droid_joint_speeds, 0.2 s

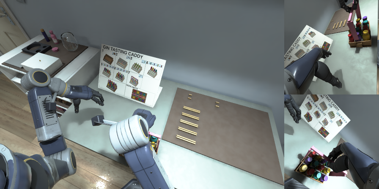R joints -88 29 31 113 -51 -111 36, 328 50 223, -2 0 -100, 99 -15 -2, 4, tips 15 35 124, 23 55 125, 4 53 125, -11 43 56, -22 41 51. L joints 43 29 -13 97 50 -115 -65, 428 300 183, 0 0 -100, -50 87 0, 96, tips 15 12 123, 21 -106 124, 4 -106 125, -13 -107 122, -28 -104 102. Torso joints 634. Base. Camera 108 11 710, 63 8 -78, 12 -99 0

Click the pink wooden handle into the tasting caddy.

[-0.01, -0.02, 0.00, 0.00, 0.01, 0.02, 0.01, 1.00, 0.000, 0.000, 0.000, 0.000, 0.000, 0.000, 0.000, 0.000, 0.000, 0.000, 0.000, 0.000, 0.000, 0.000, 0.000, 0.00, 0.00, 0.00, 0.00, 0.00, 0.00, 0.00, 0.00, 0.000, 0.000, 0.000, 0.000, 0.000, 0.000, 0.000, 0.000, 0.000, 0.000, 0.000, 0.000, 0.000, 0.000, 0.000, 0.000, 0.000, 0.000, 0.00]
